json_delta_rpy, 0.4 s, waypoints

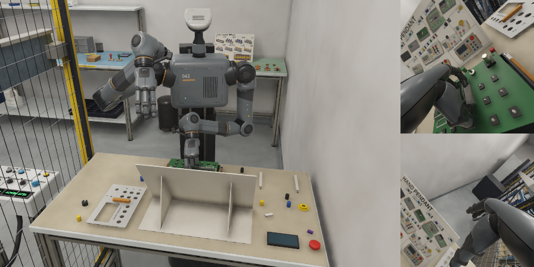R 571 -206 448, 0 0 -100, 100 0 0, 96, tips 17 -13 122, 29 106 123, 6 107 125, -18 107 121. L 348 -64 50, 3 9 -100, -100 9 -3, 23, tips 17 -19 108, 26 -72 109, 6 -45 64, -14 -43 56. Camera 1590 -120 863, -89 7 -45, 8 100 0

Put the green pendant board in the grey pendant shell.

{"right": {"position": {"x": -0.5, "y": 0.2, "z": -0.2}}, "left": {"position": {"x": -2.4, "y": -3.4, "z": -8.2}, "rotation": {"roll": -0.2, "pitch": 0.0, "yaw": 0.0}, "grip": 0.09, "thumb": {"thumb_x": 2.9, "thumb_y": -15.1, "thumb_z": -4.1}, "index": {"index_x": -1.0, "index_y": 14.0, "index_z": -6.0}, "middle": {"middle_x": 0.0, "middle_y": 0.0, "middle_z": -0.1}, "ring": {"ring_x": 0.2, "ring_y": 0.4, "ring_z": 0.5}}}
